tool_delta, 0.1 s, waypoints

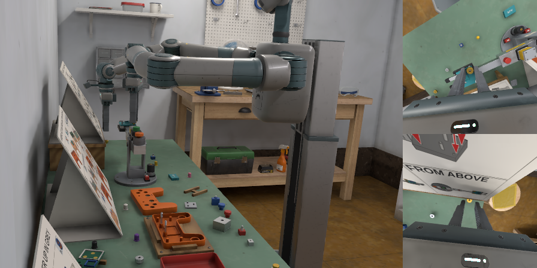R -412 430 1891, 0 100 0, -29 0 96, 30. L -249 333 1650, 0 100 0, -2 0 -100, 27. Base. Camera 503, 1 22 97, 100 -6 0

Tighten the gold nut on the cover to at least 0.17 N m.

R500500500500500501500 L500501500500500403500 B500500500
